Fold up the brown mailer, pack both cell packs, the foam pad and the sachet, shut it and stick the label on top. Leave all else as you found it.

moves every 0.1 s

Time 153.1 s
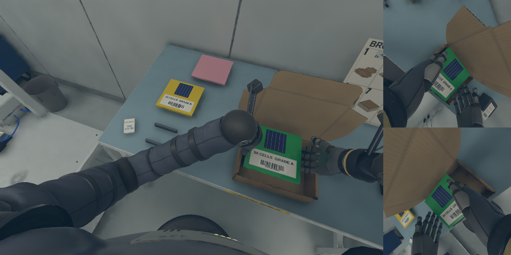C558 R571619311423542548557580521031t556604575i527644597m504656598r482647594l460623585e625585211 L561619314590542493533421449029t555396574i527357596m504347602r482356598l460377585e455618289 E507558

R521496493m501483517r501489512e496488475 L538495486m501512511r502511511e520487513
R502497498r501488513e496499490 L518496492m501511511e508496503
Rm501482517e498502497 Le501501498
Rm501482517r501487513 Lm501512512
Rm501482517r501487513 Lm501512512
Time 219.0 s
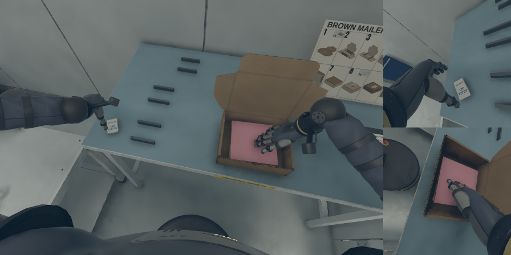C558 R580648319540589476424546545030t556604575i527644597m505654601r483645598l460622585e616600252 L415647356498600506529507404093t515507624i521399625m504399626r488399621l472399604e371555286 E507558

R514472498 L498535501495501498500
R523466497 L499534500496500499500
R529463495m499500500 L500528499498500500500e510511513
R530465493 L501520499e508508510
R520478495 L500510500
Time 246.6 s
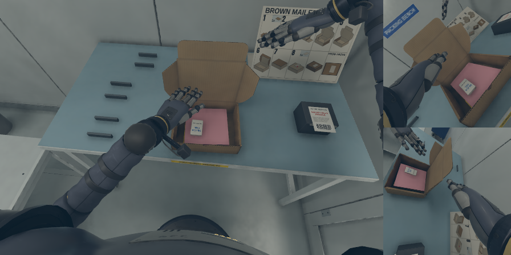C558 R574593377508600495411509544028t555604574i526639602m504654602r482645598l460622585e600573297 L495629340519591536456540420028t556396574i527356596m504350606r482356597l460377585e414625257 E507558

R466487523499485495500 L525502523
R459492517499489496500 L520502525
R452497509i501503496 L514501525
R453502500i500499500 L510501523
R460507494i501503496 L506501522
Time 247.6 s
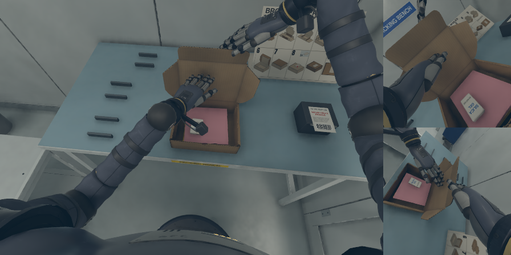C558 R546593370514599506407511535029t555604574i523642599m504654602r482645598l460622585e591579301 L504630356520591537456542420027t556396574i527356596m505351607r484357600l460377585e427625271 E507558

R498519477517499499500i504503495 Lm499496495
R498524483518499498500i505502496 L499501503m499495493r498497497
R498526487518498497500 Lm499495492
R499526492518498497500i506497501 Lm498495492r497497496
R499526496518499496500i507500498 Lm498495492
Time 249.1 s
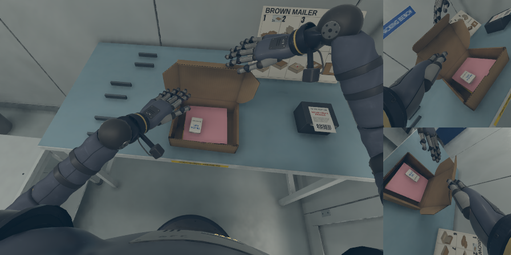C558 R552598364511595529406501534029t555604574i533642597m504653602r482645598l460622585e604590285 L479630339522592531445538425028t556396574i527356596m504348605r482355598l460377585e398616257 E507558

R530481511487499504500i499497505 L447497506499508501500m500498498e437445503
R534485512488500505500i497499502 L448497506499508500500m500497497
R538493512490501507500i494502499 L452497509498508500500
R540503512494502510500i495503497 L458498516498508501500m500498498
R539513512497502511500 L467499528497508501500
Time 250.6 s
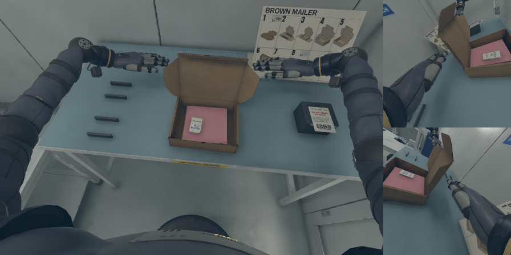C558 R573629377468595505416470546030t555604574i527644597m504653602r482645598l460622585e597591289 L456629385532595501412530465030t556396574i527356596m504346602r483355598l460377585e398590301 E507558

R486502502500497500500 L512500502500507500500
L502500500
hold
hold
hold
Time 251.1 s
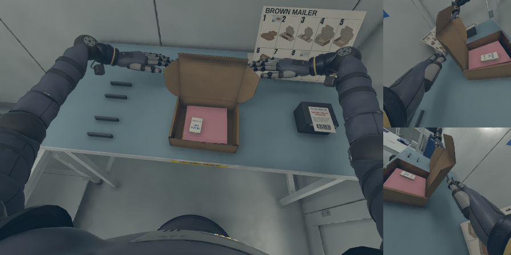C558 R572629378469595505416470545030t555604574i527644597m504653602r482645598l460622585e595591291 L458629385532595500410530468030t556396574i527356596m504346602r483355598l460377585e402590304 E507558

hold
R500500501 L499500501
R500500500 L499500501
R500500500
hold
hold
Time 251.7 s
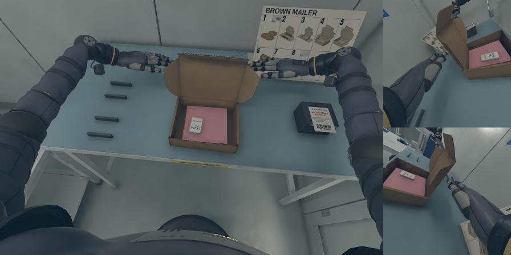C558 R572629378469595505416470545030t555604574i527644597m504653602r482645598l460622585e595591291 L457629386532595500410530468030t556396574i527356596m504346602r483355598l460377585e402590304 E507558

R492500499502499500500 L511500507501505500500
R484500498503499500500 L520500513503510499500
R484502494506498500500 L522500508506511499500
R488503490510496499500 L514501498510509499500
R490502484513495498500 L507502488513507499500
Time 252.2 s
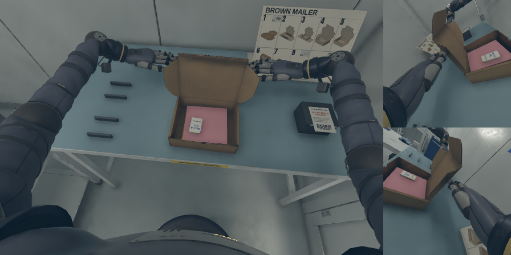C558 R566630376469594512414467539030t555604574i527644597m504653602r482645598l460622585e595597285 L465629388533594504407533483029t556396574i527356596m504346602r483355598l460377585e410589309 E507558

R491501481514495498500 L502502481515506498500
R492502481515495498500 L502502479515505498500
R491502484515495498500 L505502482514505498500e482512478
R488502489510497499500 L510502487510504499500
R484502495505498500500t502499500 L514502491
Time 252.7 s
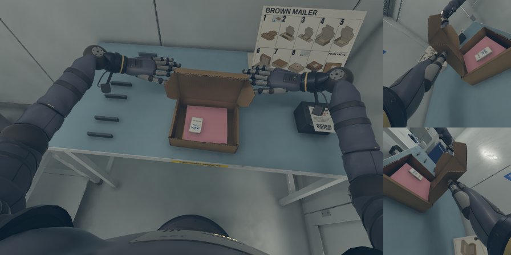C558 R561630369471590533410462523029t555604574i526643597m504653602r482645598l460622585e598606273 L468630381537590524407538501029t556396574i527356596m504346602r483355598l460377585e402596299 E507558

R480502499502499500500 L518502494502500500500
R479501500e496502500 L519501495
R486501500500500499500 L513500496501500500500i501500501
R493500500t499501500
Ri503500500 Lt497499500
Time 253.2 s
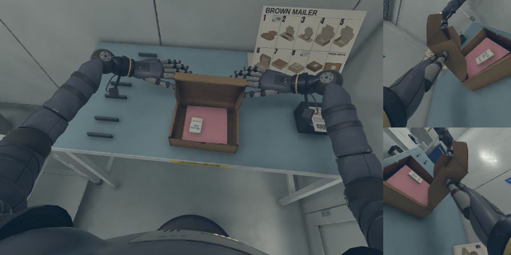C558 R555630368470589534410461521031t560602574i525643597m504653602r482645598l460622585e597608272 L474630379538589526408539502031t559397575i526356596m504346602r483355598l460377585e403598298 E507558

Rt497501500 Lt496499500i501501500
Rt494503500i503500499 Lt495498499i502500500
R497501498501501499500 L502502498501499501500
R496505490508501498500i503501499 L501506490507499500500t496498499i502500499
R495510481515501496500t493503500i503501499 L499511481514499499500t495498500i502503502
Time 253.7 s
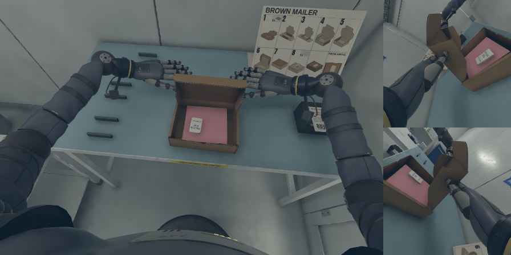C558 R554631367469587538411460520030t559603574i526643597m504653602r482645598l460622585e597609269 L474631377539587529408539504031t559397574i526356596m504346602r483355598l460377585e401599295 E507558

R495515476518501495500t492503500 L498515476519499499500i502502501
R497518478519501496500t493503500i504500500 L497517478520499499500t494498500
R500521482519501496500t492503500 L495520482519500498500t494498500i502501501
R503521485517501496500t494502500 L493520486518500498500t494497500
R503515491511501497500t492503500i503498502 L494514492511499499500t496498500i502501501
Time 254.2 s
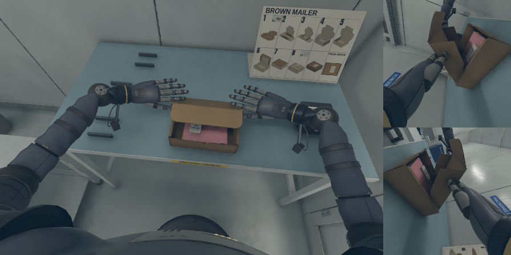C558 R554638358474573563409460508031t556604574i527645595m504653602r482645598l460622585e596618249 L472638369542573554410540516030t557397574i526358597m504346602r483355598l460377585e397609278 E507558

Rt494502500i502498503 Lt493497500i502501501
L500502501501499501500
hold
Ri501498501 L500501501i501500501
R503501501t498501499i501498503 Lt497499501
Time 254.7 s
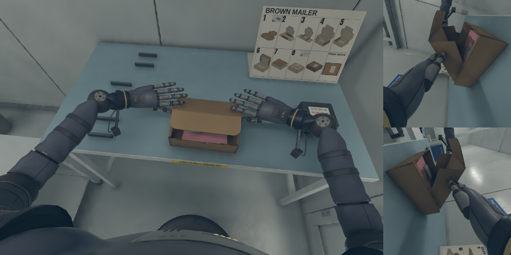C558 R555640357475569568408461506029t553605575i528644596m504653602r482645598l460622585e595619248 L471640368542569559410539518027t553395574i528358598m504346602r483355598l460377585e397610276 E507558

R516500500498500500500t499500499 Li500500501
R530498498497500500500t502499500i501498501 Lt501501501i500499499
R539494494495500500500t504499500i500500499 Lt502501500
R537492488493501501500i499501498 Lt500500499i500499499
R519490476489503501500t502499500i498502498 Lt502501500
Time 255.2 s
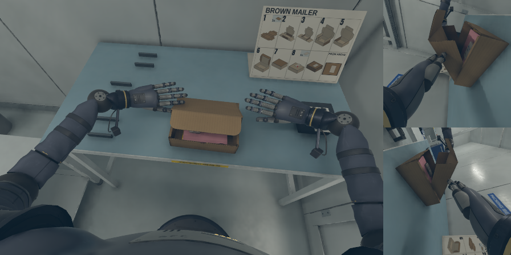C558 R569638354475573563409461509029t555605574i528643597m504653602r482645598l460622585e602615246 L471640368542569559410539518029t553395574i527356596m504346602r483355598l460377585e397610275 E507558

R499490464485505501500
R489488458483505501500 L500500499t501500500i500499499
R487488457482505502500 Lt501500500
R487488457482505502500 Lt501500500
R487488457482505502500 Lt502501500i501501500
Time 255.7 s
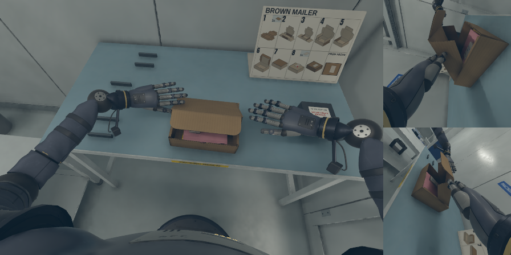C558 R566633332478589540411464529030t555604574i527644596m504653602r482645598l460622585e612608232 L471640368542569559410539518030t554396575i527354595m504346602r483355598l460377585e397610275 E507558

R487488457483505502500 Li501501501
R486489458483505502500 Li501500499
R482490461484506502500 Li500501501
R476493467486506501500 Li500502502
R464500478491506500500 Lt499499500
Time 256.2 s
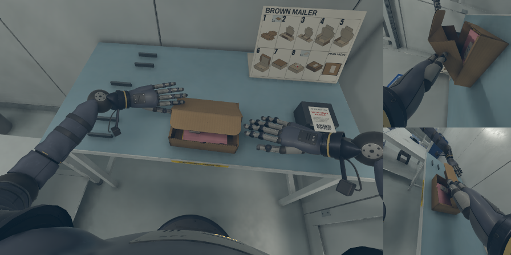C558 R557628310478596516416473547030t555604574i527644596m504653602r482645598l460622585e618601221 L471640368541569559410539518030t556396575i527356596m504346602r483355598l460377585e397610275 E507558

R454505488496506500500
R449507494499506500500e472530508 Lt500499500i501501501
R449506496500505500500e465534510
R454506500500503500500e465531513 Lt501500499
R461506504 Lt499499500
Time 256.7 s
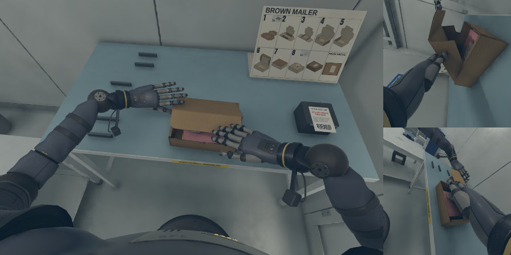C558 R532631306480597514421476556030t555604574i526644596m504653602r482645598l460622585e604614226 L471640368541569559410539518029t556396574i527358597m504346602r483355598l460377585e397610275 E507558

R465507506 Lt501500500
R468506506
R479504504 Lt500501500i501500500
Rr500499501 Lt501500500
Rr500499500 Lt499500500i500499500
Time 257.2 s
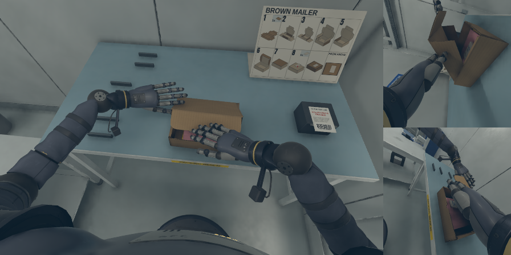C558 R519633309480597514421476556030t555604574i526644596m504653602r482645597l460622585e594621232 L471640368541569559410539518030t557397574i527357597m504346602r483355598l460377585e397610275 E507558

R501500499
R501501500
R501507502 L500501499
R501514504
R502517506r499500500 L500501498501500500500t501500500
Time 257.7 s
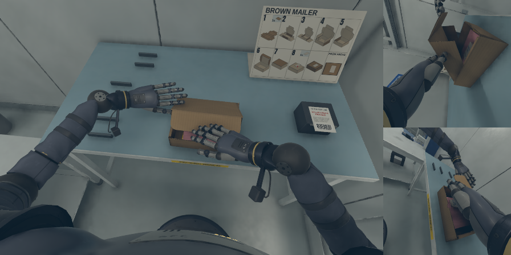C558 R519636309480597514421475556030t555604574i526644596m504653602r483645596l460622585e594621231 L471640368541569559410539518030t556396574i526356597m504346602r483355598l460377585e397610275 E507558

R502517507 Li501501500
R502515510 Lt499499500
R502514512l499499501 Li502498497
R502513513r499499502 L500502499501500500500i501499499
R501514512r500499501 L500503499502500500500t501500500i501500500
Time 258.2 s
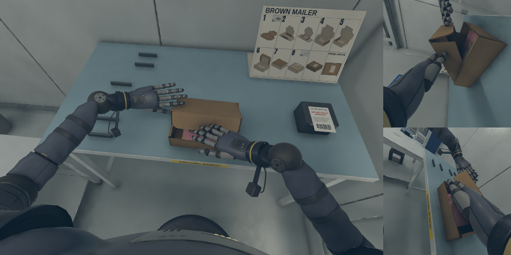C558 R520643314480597515421475555030t555604574i526644596m504653602r482645596l462624583e593621232 L470641367541568560410539518030t556396574i527356596m504346602r483355598l460377585e396610275 E507558

R500516506l497498502 L500506498505501499500
R500517500e494503495 L499509497508501499500t499500500i501501501
R500518496l496498503e495502491 L499512495509500499500t497499500
R499517494l495498503 L499513496510499499500
R499517493l494498502 L499515496511500499500t499499500
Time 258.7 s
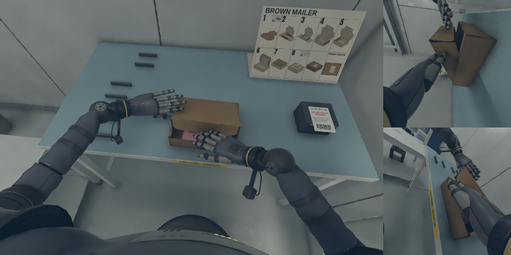C558 R520652313480597515420475555030t555604574i526644596m504653602r482644597l463623585e592622229 L470645366543559568411538523029t554396574i526356596m504346602r483355598l460377585e400615269 E507558

R500515493l494496504 L499516497511500499500t501500500
R501509497l494499500 L500512499507500500500
Lt501500500i503502502
R500499502l495502496 Lt502501500
R500499502l495503495 L500502501501500501500i504502503
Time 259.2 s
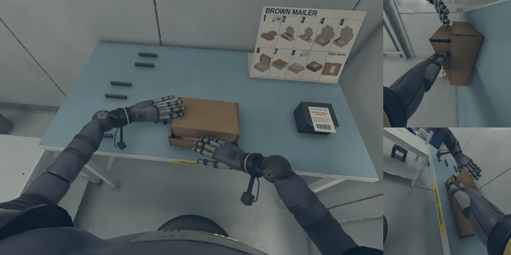C558 R520656311481597514420476555030t555604574i526644596m504653602r482644597l461619590e592622227 L470648365544552574411537527030t557396574i525356596m504346602r483355598l460377585e404618265 E507558

Li504503503
Rl495503494 Lt499500500i504503503
Rl495503494 L499503501i504503503
Rl495504493 L499505501503500501500
R501496502l495504493 L498507501504500500500i504502503
R500484498l496504492 L499507501503500501500
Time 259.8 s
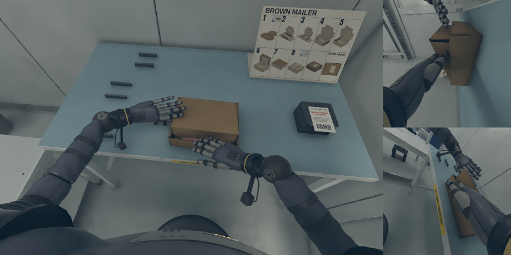C558 R520656311481597514420476555030t555604574i526644596m504653602r482644597l460620589e592622226 L470649365544549575412537528030t556396574i526356596m504346602r483355598l460377585e405619264 E507558

R500472497500501500500l496504492
R505467504498499496500l496504492 Li504504505
R511470514495497491500l498502494
R515473522492495488500l502500502
R518474527491494486500l503499504 Li503502502
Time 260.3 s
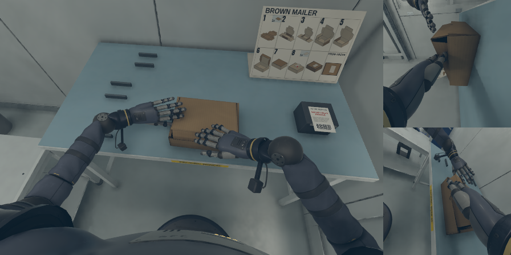C558 R524642314491599507416488553030t555604574i526644596m504653602r482644597l457624580e595620239 L470649365544549575411537529030t556396574i528356597m504346602r483355598l460377585e405619264 E507558

R520474529491494485500l503499504 L498502502501499501500
R519475529491494486500l502499503 Li502502502
R518479526491494487500e495483552 Li502503503
R516486522492494488500 L498500502i501504504
R510503513496497492500 L491493503e491495502
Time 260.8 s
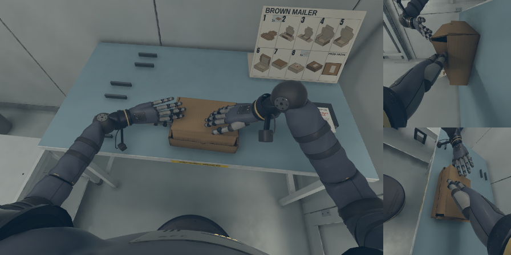C558 R534631326514599493411516544030t555604574i526644596m504653602r482644597l460623585e594612268 L470650365544548576411537528030t556396574i528356597m504346602r483355598l460377585e405619264 E507558

R504518504499499497500 L483486503500500501500e483490502
R500523496 L484483501495498504500i499500500
R499519493 L489485499489496507500i498498498
R500516493 L493488498486495508500i498497497
R500516495 L495490497485495509500
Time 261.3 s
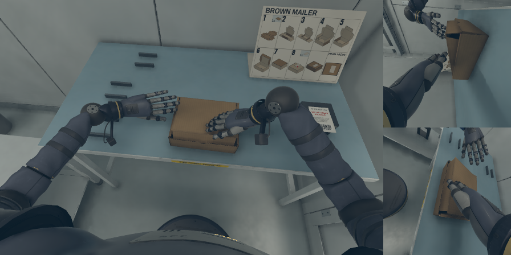C558 R536640327519598492411520542031t555604574i526644596m503655600r482644597l460623585e594614265 L463643365536562570407532519029t556396574i527358598m504346602r483355598l460377585e393610267 E507558

R500517496m502499502 L496491498485495509500
R501516496 L495491498484495509500
R502515496m503498502 L495491497484495508500
R502513496m503496504 L494491497485494508500
R501509497m504496504 L494491498485494509500
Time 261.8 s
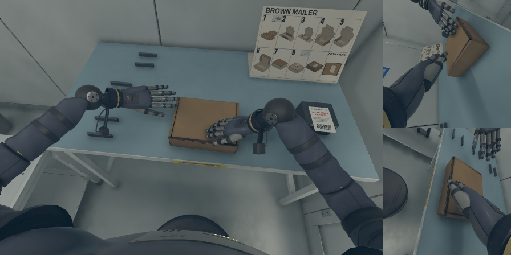C558 R536647325518598492411520542031t555604574i526644596m503656599r482644597l460623585e595615260 L460639363518583553402519503030t556396574i527357597m504346602r483355598l460377585e384598275 E507558

R501503497 L495491498484495509500
R504492498500501500500 L495491498484495509500
R508482498501503501500m503496504 L496492498484494509500
R520477497503508503500m500499501 L496491499485494509500
R532477494504513505500m498501499 L495492498485494509500
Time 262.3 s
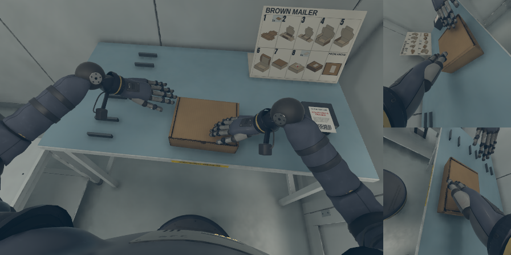C558 R541642323516599493414517547029t555604574i526644596m507651604r482644597l460623585e599614257 L456635361498596528401501490030t556396574i527357597m504346602r483355598l460377585e386592285 E507558

R537478492505516507500e524493466 L495492498485495509500
R538479492505516507500m499501499e522492463 L496493498484495509500
R538479492505516507500 L495493499484494509500
R535480493504515507500 L495493499486495508500
R522487495503509504500 L496495499491497505500
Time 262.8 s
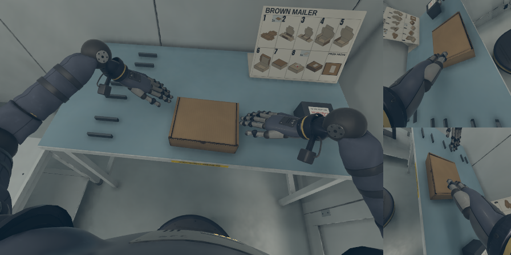C558 R559631320501600499430501571030t555604574i526644596m505653602r482644597l460623585e611609238 L452632359481598499403481482030t556396574i527357597m504346602r483355598l460377585e391589296 E507558

R508496498501503501500
hold
hold
hold
L501500500
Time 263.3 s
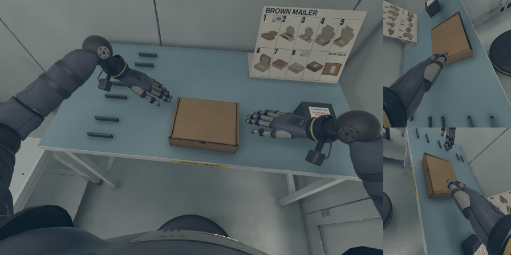C558 R562630319500600500432500573030t555604574i526644596m505653602r482644597l460623585e612608236 L452631359480598496404479482030t556396574i527357597m504346602r483355598l460377585e392588297 E507558

R500500499
R500500499 L501500499
hold
L501500500
hold
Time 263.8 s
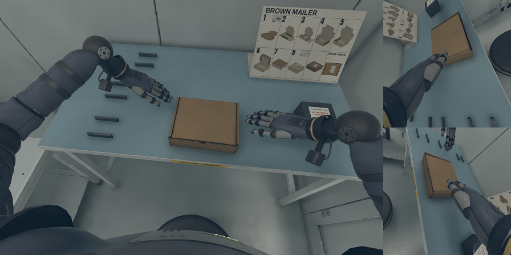C558 R561630319500600500432500573030t555604574i526644596m505653602r482644597l460623585e612608236 L453631359480598496404479482030t556396574i527357597m504346602r483355598l460377585e392588297 E507558

hold
L500499500
R500499500e500503501 Le498500501
Re501506503 Le498502501
Re502508504 Le498506502
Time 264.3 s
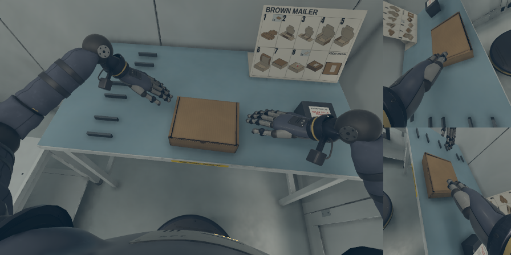C558 R561628319500600500432500573030t555604574i526644596m505653602r482644597l460623585e612608236 L453630359480598496404479482030t556396574i527357597m504346602r483355598l460377585e392587298 E507558

R500499500e503509506 Le499508502
Re503511507 L500499500e499509503
Re503512508 Le499511503
Re504514510 Le499512504
Re504515511 L500499500e499513504
